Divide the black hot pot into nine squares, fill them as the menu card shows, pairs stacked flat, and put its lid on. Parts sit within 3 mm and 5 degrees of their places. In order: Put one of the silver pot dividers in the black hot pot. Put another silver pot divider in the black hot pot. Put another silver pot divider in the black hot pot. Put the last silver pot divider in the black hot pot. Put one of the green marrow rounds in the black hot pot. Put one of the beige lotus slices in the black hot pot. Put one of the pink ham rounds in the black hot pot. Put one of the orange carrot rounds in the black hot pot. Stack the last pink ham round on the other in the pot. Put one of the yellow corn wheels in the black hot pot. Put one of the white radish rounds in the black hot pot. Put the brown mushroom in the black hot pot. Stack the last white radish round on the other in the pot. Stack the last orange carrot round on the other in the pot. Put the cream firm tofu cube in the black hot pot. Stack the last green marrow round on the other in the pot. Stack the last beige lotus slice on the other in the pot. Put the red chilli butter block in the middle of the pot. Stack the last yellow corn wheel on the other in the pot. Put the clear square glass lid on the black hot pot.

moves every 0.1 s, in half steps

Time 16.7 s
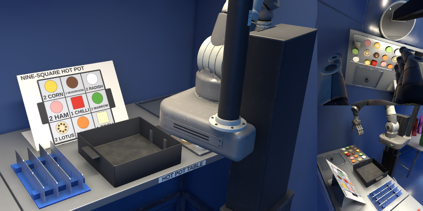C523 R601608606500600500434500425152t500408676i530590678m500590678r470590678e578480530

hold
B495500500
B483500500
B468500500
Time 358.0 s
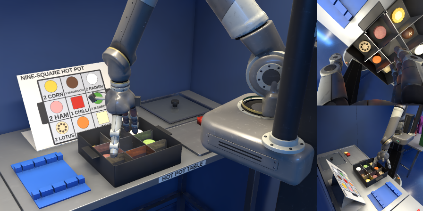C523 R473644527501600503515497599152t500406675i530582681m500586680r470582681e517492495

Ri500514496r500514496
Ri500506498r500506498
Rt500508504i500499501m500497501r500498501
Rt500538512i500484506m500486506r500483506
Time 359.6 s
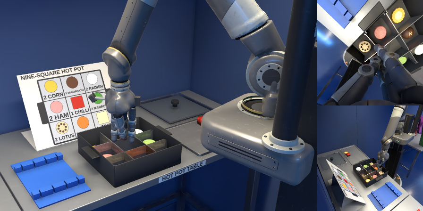C523 R473644527501600503515497599000t500523675i530519690m500539692r470517689e517492495

Ri500496499r500491498
Ri500494498r500494498
Ri500493498r500496498
Ri500495498r500497498
Ri500495498r500496498
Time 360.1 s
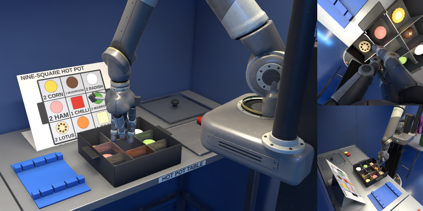C523 R473644527501600503515497599000t500523675i530511687m500539692r470508685e517492495

Ri500495498r500495498
Ri500495498r500495498
Ri500495498r500496498
R505500509500498500500i500496498r500497498
R515500523500492500500i500496498r500497498
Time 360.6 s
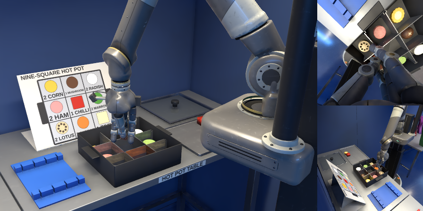C523 R474644528501600503513497599000t500523675i530505684m500539692r470502682e517492496

R532502544500482500500i500496498r500497498
R547502568500474500500i500497498r500497498
R558504582498468501500i500497498r500497498
R564504586498468501500i500497498r500497498
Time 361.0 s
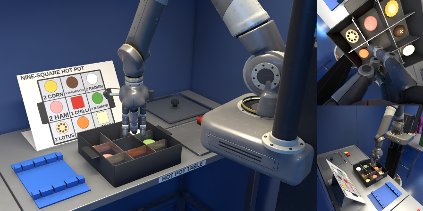C523 R485645544500600503493497600000t500523675i530501682m500539692r470498680e522491506

R566504585500468500500i500497498r500497498
R563504584500466500500i500497498r500497498
R561504585499466498500i500497498r500497498
R562504587499468498500i500497497r500498498
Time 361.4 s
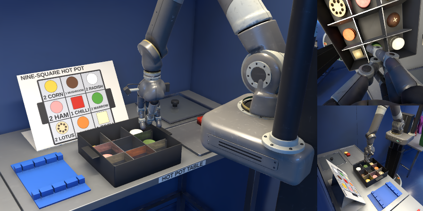C523 R499646562500600502467498595000t500523675i530497679m500539692r470495678e531492520

R562504587500468500500i500497497r500498498
R562502587500468500500i500497497r500498498
R561502587500468500500i500496497r500498497
R561502587500468500500i500496497r500498497
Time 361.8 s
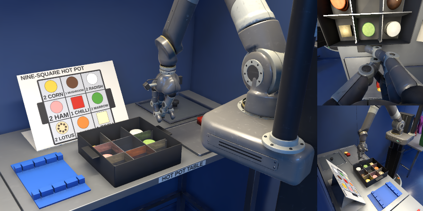C523 R513647581499600502445498584000t500523675i530493675m500539692r470492675e542495533

R562502587499468498500i500496497r500497497
R562502587499466498500i500497497r500497497
R560506586500466500500i500497497r500497497
R560510586500468500500i500498497r500497497
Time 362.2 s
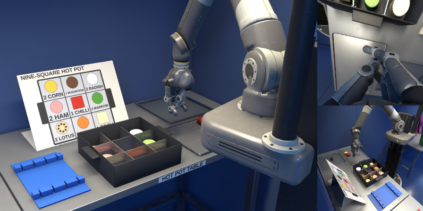C523 R526648601499600501426499567000t500523675i530489672m500539692r470489671e553500544

R561510587500468500500i500498497r500497497
R562506589500468500500i500498497r500497497
R561502587502466499500i500497497r500497497
R561504585502466499500i500497497r500498497
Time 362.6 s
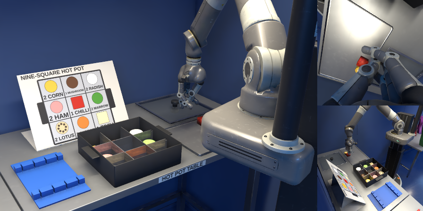C523 R540649620500600500411500546000t500523675i530486668m500539692r470485667e563508554

R563504584500468500500i500497497r500498497
R566504585500468500500i500498497r500498497
R557504573502472499500i500498497r500498497
R541502553502480499500i500498497r500498497
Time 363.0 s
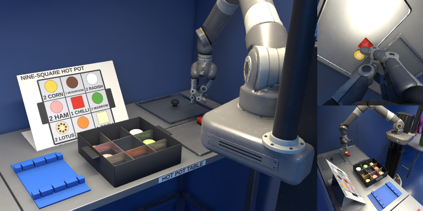C523 R553650637500600499403500525000t500523675i530483664m500539692r470483664e572519562

R521500529502488499500i500498497r500498497
R507500512i500498497r500498497
Ri500498497r500498497
Ri500499497r500498496
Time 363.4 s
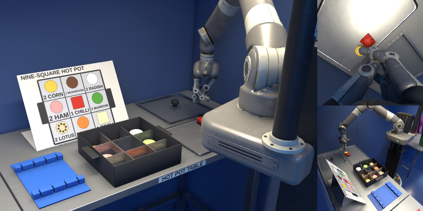C523 R555650639500600500402500522000t500523675i530481661m500539692r470481660e574521563

Ri500499497
Ri500499497r500498496
Ri500498496r500499496
Ri500498496r500499496
Ri500498496r500499496
Ri500498496r500498496
Ri500499496r500498496
Ri500499496r500498496
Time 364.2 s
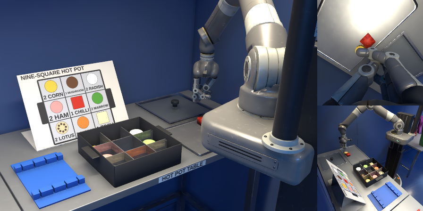C523 R555650639500600500402500522000t500523675i530477651m500539692r470476649e574521563

Ri500500498r500499498
Ri500499498r500500498
Ri500499498r500500498
hold
Ri500499498r500499498
Rr500499498
Ri500500498
Rt500496502r500500498
Ri500500498r500500498
Rt500496502i500499498
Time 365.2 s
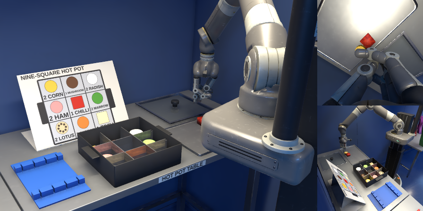C523 R555650639500600500402500522000t500517678i530476646m500533692r470475644e574521563

Rt500496502r500499498
Rt500496502i500499498
Rt500496502r500499498
Rt500496502
Rt500496502i500500498
Rt500496502r500500499
Rt500496502r500500499
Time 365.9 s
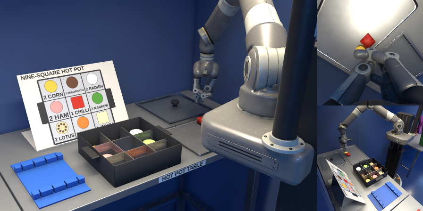C523 R555650639500600500402500522000t500511681i530474642m500527691r470474641e574521563

Rt500496502i500500498r500500499
Rt500496502r500500499
Rt500496502r500500499
Rt500488504i500499496r500500496
Rt500488504i500499496
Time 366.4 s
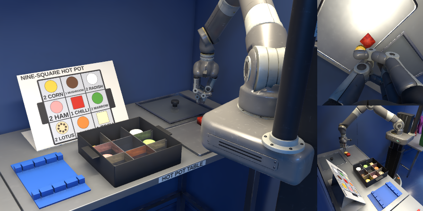C523 R555650639500600500402500522000t500502684i530474638m500521691r470474638e574521563

Rt500488504i500499496r500500496
Rt500487503i500500496r500500496
Rt500487503i500500496r500500496
Rt500486502i500500496r500500496
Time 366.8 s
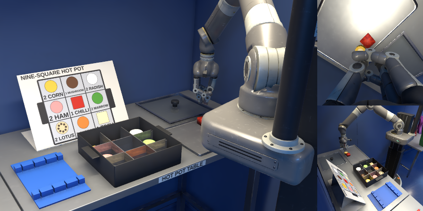C523 R555650639500600500402500522002t500488687i530473633m500513689r470474633e574521563

Rt500486502i500500496r500500496
Rt500486502i500500496r500500496
Rt500484501i500500496r500500496
Rt500484501i500500496r500500496
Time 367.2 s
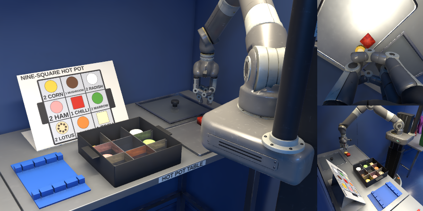C523 R555650639500600500402500522017t500473689i530473628m500513689r470474628e574521563

Rt500484500i500500496r500500496
Rt500482499i500500496r500500496
Rt500482499i500501496r500500496
Rt500482498i500501496r500501496
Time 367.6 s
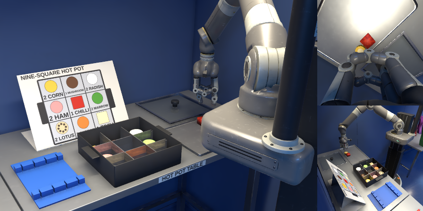C523 R555650639500600500402500522036t500453689i530474623m500513689r470474623e574521563

Rt500482497i500501496r500501496
Rt500483497i500501496r500501496
Rt500482496
Rt500482496r500500499
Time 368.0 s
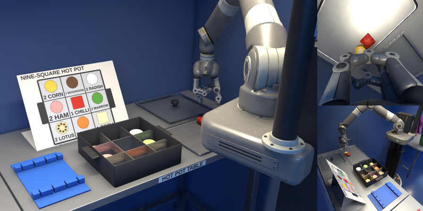C523 R555650639500600500402500522055t500434685i530475619m500513689r470475619e574521563

Rt500483495
Rt500498499
Rt500498499
Rt500497499
Rt500497499
Rt500497499
Rt500497499
hold
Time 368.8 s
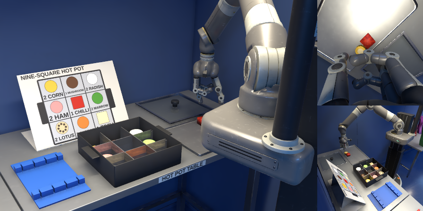C523 R555650639500600500402500522068t500421681i530475619m500513689r470475619e574521563

Rt500497499m500501500
Rt500497499
hold
Rt500497499
Rm500501500
Rt500498499
Rt500498499
Rt500498499m500501500
Rt500497499
hold
Rt500497499m500501500
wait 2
Ri500500502m500502500r500500502
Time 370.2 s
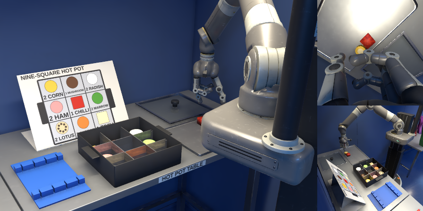C523 R555650639500600500402500522078t500414679i530475619m500515689r470475619e574521563

Rt500498499i500509525m500516502r500509525
Rt500496498i500537553m500536500r500542555
Rt500494498i500590559m500562493r500582560
Rt500494498i500605536m500560488r500596537
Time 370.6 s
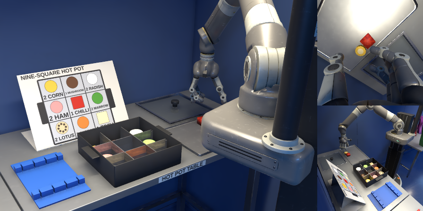C523 R555650639500600500402500522127t500409677i530528680m500559688r470527680e574521563

Ri500573511r500572510
Rt500499499i500534495m500521492r500542495
Ri500516495r500522494
Rt500499499
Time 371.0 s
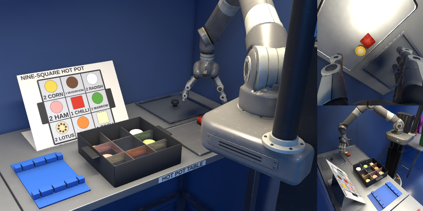C523 R555650639500600500402500522152t500408676i530583680m500589678r470584680e574521563

Rt500501500i500506498m500499500r500505498
Rt500521508i500491504m500491504r500487506
Rt500564513i500463511m500464512r500468511
Rt500602502i500435511m500437512r500439511
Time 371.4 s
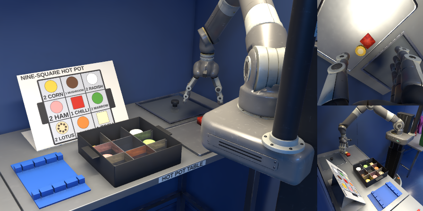C523 R555650639500600500402500522110t500439687i530570686m500572686r470571686e574521563

Rt500623473i500437506m500437507r500443507
Rt500593468i500459501m500457501r500451500
hold
Ri500491499r500487498
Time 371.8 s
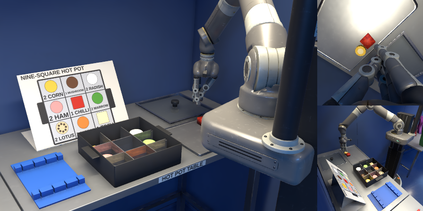C523 R555650639500600500402500522000t500525674i530519690m500540691r470517690e574521563

Rt500523484i500492499r500495499
Rt500519487
Rt500520486
Rt500518487
Rt500520485
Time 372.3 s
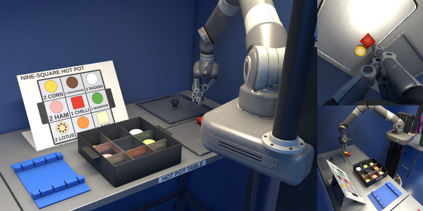C523 R555650639500600500402500522000t500528672i530512689m500542691r470512689e574521563

Rt500518487
Rt500521485
Rt500519486
Rt500517488i500506500m500470498r500506500
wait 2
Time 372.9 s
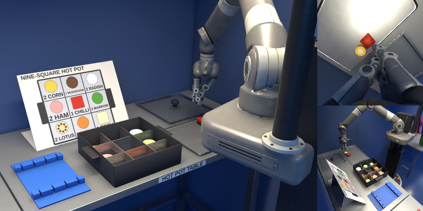C523 R555650639500600500402500522000t500526673i530515689m500542692r470515689e574521563

Ri500498499r500496499
Ri500495498r500493498
Ri500494498
Ri500495498
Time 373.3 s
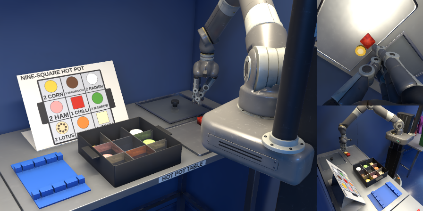C523 R555650639500600500402500522000t500525674i530511687m500541692r470511687e574521563

Ri500495498r500497498
Rr500497498
Ri500496498r500496498
Ri500496498r500495498
Ri500496498r500495498
Ri500496498r500496498
Ri500496498r500497498
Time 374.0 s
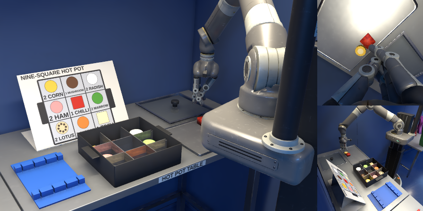C523 R555650639500600500402500522000t500525674i530503683m500541692r470503683e574521563

Ri500497498r500497498
Ri500497498r500497498
Ri500497498r500497498
Ri500497498r500497498
Ri500497498r500497498
Ri500497498r500497498
Ri500497498r500497498
Ri500497498r500497498
Ri500498498r500498498
Ri500498498r500498498
Ri500498498r500498498
Ri500498497r500498497
Ri500498497r500498497
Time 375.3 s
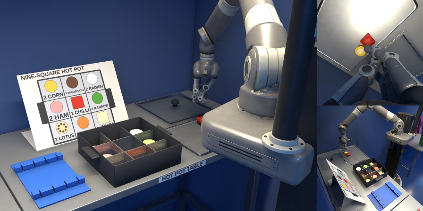C523 R555650639500600500402500522000t500525674i530491673m500541692r470491673e574521563

Ri500498497r500498497
Ri500497497r500497497
Ri500497497r500497497
Ri500497497r500497496
Ri500497497r500497497
Ri500497497r500497496
Ri500497497r500497496
Ri500497497
Ri500498497r500497496
Ri500498497r500497496
Ri500498497
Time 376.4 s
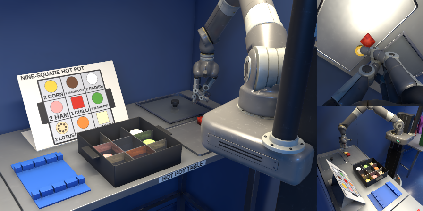C523 R555650639500600500402500522000t500525674i530483664m500541692r470482662e574521563

Rt500511493i500498497r500498496
Rt500488506i500498497r500498496
Ri500498497r500498496
Rt500488505i500498497r500498496
Rt500488505i500499497r500498496
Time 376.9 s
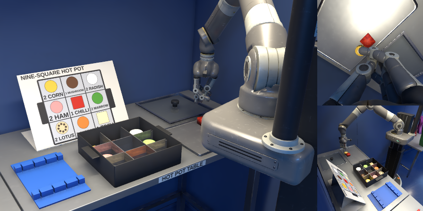C523 R555650639500600500402500522000t500513680i530481660m500530692r470479657e574521563

Rt500488504i500499497r500498496
Rt500486504i500499497r500498496
Rt500487504i500498496r500498496
Rt500484504i500498496r500499496
